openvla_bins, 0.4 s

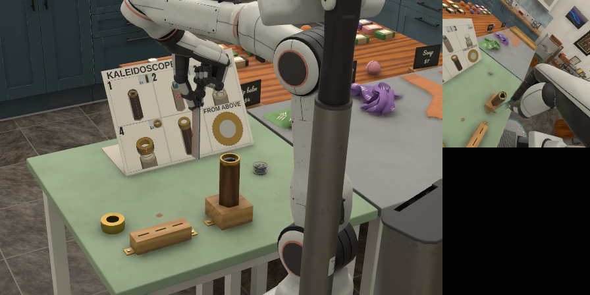R -52 -108 1686, 0 87 49, 83 -27 48, 0, tips 21 52 177, 24 70 177, 9 64 89, -14 61 80, -32 60 72. Camera 1043, 2 -88 -47

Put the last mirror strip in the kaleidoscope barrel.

149 123 139 126 170 150 0 128 129 128 128 129 129 128 128 128 128 128 128 128 128 128
